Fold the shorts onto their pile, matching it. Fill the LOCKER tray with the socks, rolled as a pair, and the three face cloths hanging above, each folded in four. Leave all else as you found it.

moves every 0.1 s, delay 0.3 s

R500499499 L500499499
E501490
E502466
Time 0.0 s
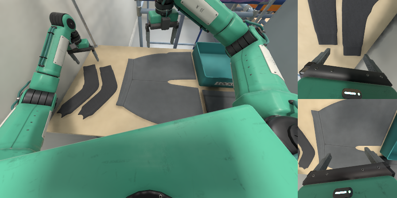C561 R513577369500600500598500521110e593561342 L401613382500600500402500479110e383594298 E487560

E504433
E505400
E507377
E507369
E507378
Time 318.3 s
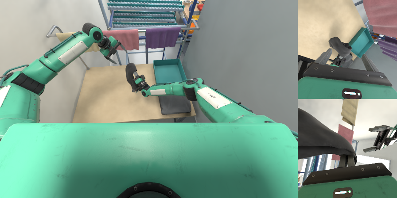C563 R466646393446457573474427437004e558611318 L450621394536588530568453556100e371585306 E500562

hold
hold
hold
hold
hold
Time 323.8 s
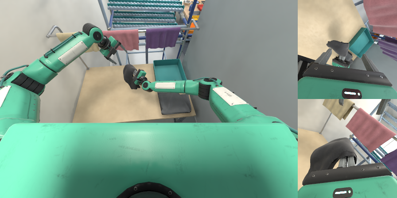C563 R465650394441506581551426543004e577609317 L450621394536588530568453556100e371585306 E500562

R501499498491501511500
R501499499490501510500
R501499499490501510500
R501499498491501510500
R501499498491502510500
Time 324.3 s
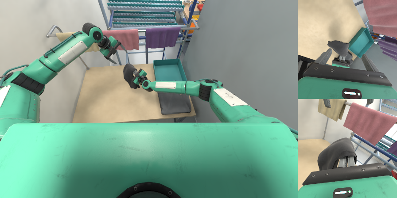C563 R465650394441509580565446553004e578611316 L450621394536588530568453556100e371585306 E500562

R501499498490502510500
R501500499490502510500
R502499499490502510500
R501499499491502510500
R501499499491502510500
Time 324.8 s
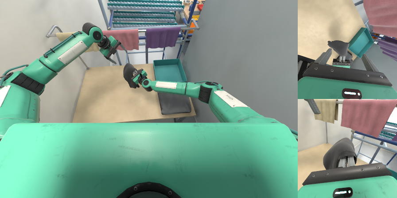C563 R465650394441513580575470559004e578613314 L450621394536588530568453556100e371585306 E500562

R501499498490502510500
R502498499490502510500
R501499499491502510500
R501499499495501506500
hold
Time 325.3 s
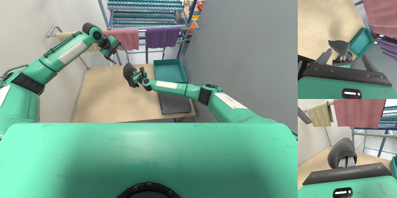C563 R465651394442516580580495559004e579616312 L450621394536588530568453556100e371585306 E500562

hold
hold
hold
hold
hold
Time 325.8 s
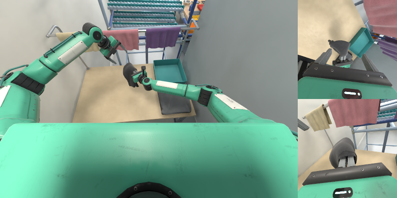C563 R465651394442518579581507558004e579617311 L450621394536588530568453556100e371585306 E500562

hold
hold
R501499499496501506500
R501499499492502511500
R501499498491503512500
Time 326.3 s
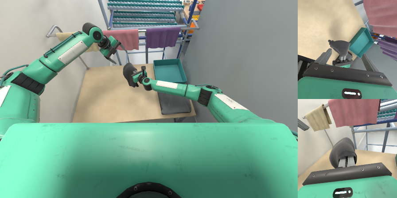C563 R465651394442518579581507558004e579617311 L450621394536588530568453556100e371585306 E500562

R501498498492503512500
R501498498492503512500
R501498499492502512500
R501498499492502513500
R501499499491503513500
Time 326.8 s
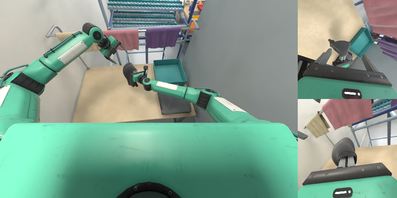C563 R465651394442517579580527553004e578621308 L450621394536588530568453556100e371585306 E500562

R501499498491503512500
R501498499492502512500
R502499499492502512500
R502499499492503512500
R501498498491503512500
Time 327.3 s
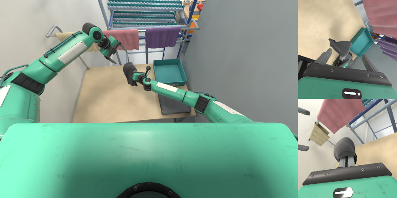C563 R465651394442517580574553543004e577626303 L450621394536588530568453556100e371585307 E500562

R501498498491502513500
R501498498492502513500
R501499499492503512500
R501498499492503512500
R501499499491502512500
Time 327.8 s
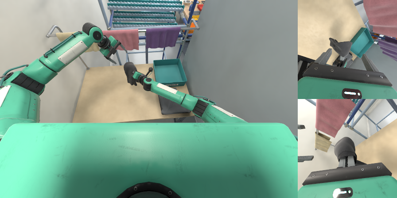C563 R466651394441516579559576528004e575631299 L450621394536588530568453556100e371585307 E500562

R501499499491502512500
R501499499492502512500
R501498498492502512500
R502498499492503513500
R502499499491503513500
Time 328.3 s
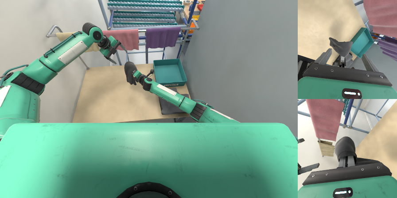C563 R465651394441516579541590512004e572634294 L450621394536588530568453556100e371585307 E500562

R501499499491502512500
R501498499492502512500e495501498
R501499499492502512500
R501498499492502512500
R501498498492502511500e497500500
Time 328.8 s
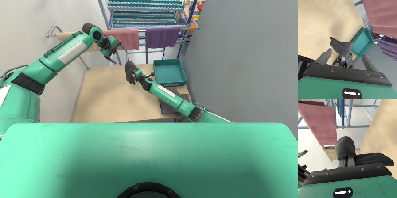C563 R465651394441515580519598496004e569638290 L450621394536588530568453556100e371585307 E500562

R501499498495502507500
hold
R501499499500500501500
hold
hold
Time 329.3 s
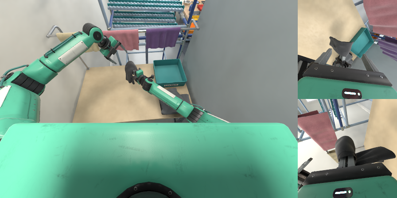C563 R465651394442514580502599484004e568639289 L450621394536588530568453556100e371585307 E500562

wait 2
R501499498496501505500e501498504
R501499499493502510500
R502498499492502512500e497500500
R501499498491502513500
R501498499491502513500e498499501
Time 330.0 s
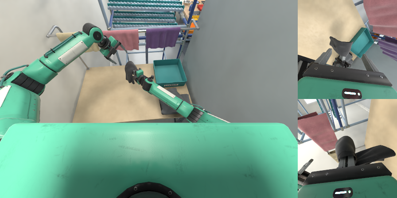C563 R465651394442514580496598480004e568639289 L450621394536588530568453556100e371585307 E500562

R501499499491502512500
R502498499492502512500e500499503
R502499499492502512500
R502498499492502512500e498500501
R501498499491502513500
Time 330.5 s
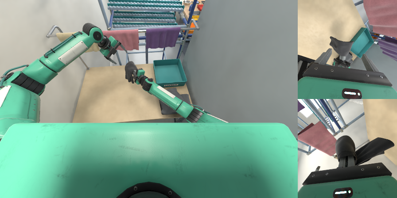C563 R465651394441514580473590465004e567640288 L450621394536588530568453556100e371585307 E500562

R501498499491502512500
R501499499492502512500e497500500
R501499498492502512500
R501499499491502512500e499499502
R501498499491502513500e499498502
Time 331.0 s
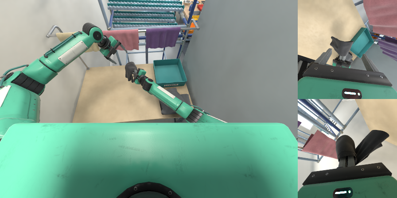C563 R466650394441513580453575453004e567640287 L450621394536588530568453556100e371585307 E500562

R501498499492502513500
R501499498492501512500
R501499498492501512500e498500501
R501499499491502512500
R501499499491502512500e498499502
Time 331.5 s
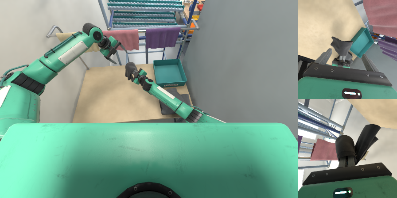C563 R466651394441512580437556446004e566640286 L450621394536588530568453556100e371585307 E500562

R501498499491502513500
R501498499492502512500e496501499
R501499498492502512500
R501499498492502512500e498500501
R501498499491501512500
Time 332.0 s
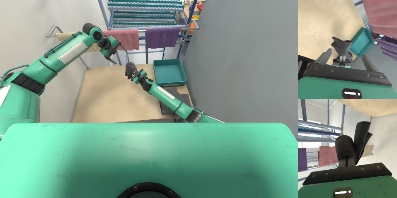C563 R465651394441511580425528441004e566641286 L450621394536588530568453556100e371585307 E500562

R502498500492501512500
R501499499495501508500e497500500
hold
hold
hold
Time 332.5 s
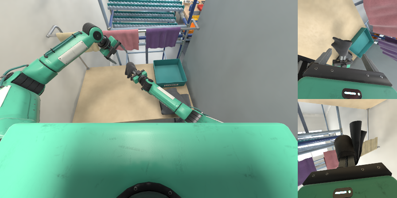C563 R465651394441511580420502440004e565641285 L450621394536588530568453556100e371585307 E500562

hold
hold
hold
hold
hold
